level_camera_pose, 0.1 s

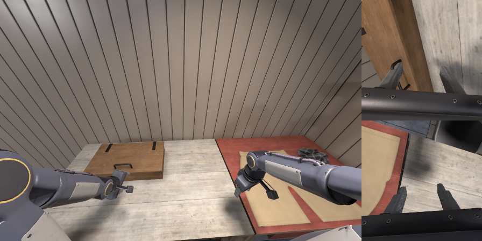R 289 589 283, 0 100 0, -91 0 -41, 59. L -300 626 346, -3 84 55, -28 52 -81, 72. Base. Camera 795, 0 56 83, 100 0 0
R572647321500600500409500459059 L425657337497584555472552419072 B500500500

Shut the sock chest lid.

L420655332498589546463542417072
